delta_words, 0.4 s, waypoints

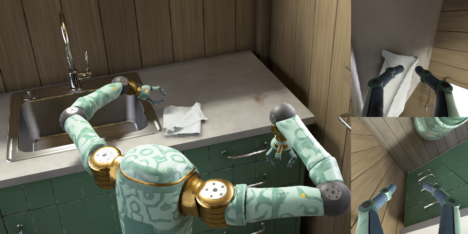R 236 862 1123, 3 99 10, -96 0 27, 36, tips 0 -24 97, 0 23 97. L -112 888 1600, 82 50 29, 47 -87 16, 15, tips 0 13 97, 0 -13 97. Camera 1856, -4 52 85, 100 7 0

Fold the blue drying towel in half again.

R right 0 tipaway 0 open 1t500501499i500500499 L right 13 up 19 near 8 tipaway 7 cw 10 tipleft 7 open 1t500501500i500499500
